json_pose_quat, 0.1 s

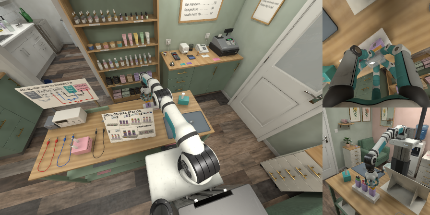R 771 126 177, -10 0 -100, 99 6 -10, 22, tips 0 -20 144, 28 -8 146, 11 15 144, -11 15 143, -28 -8 146. Base. Head -14 53. Camera 17 170 1002, 58 -15 -80, -25 -97 0
{"arm": {"position": [0.771, 0.126, 0.177], "rotation": [0.036, -0.684, -0.728, 0.033], "gripper": 0.022, "thumb": [0.000, -0.020, 0.144], "index": [0.028, -0.008, 0.146], "middle": [0.011, 0.015, 0.144], "ring": [-0.011, 0.015, 0.143], "little": [-0.028, -0.008, 0.146]}, "base": [0.000, 0.000, 0.000], "head": [-0.249, 0.920]}

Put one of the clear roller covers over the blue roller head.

{"arm": {"position": [0.771, 0.126, 0.178], "gripper": 0.007, "thumb": [0.000, -0.013, 0.140], "index": [0.007, -0.003, 0.135], "middle": [0.006, 0.005, 0.138], "ring": [-0.007, 0.005, 0.138], "little": [-0.006, -0.003, 0.136]}}
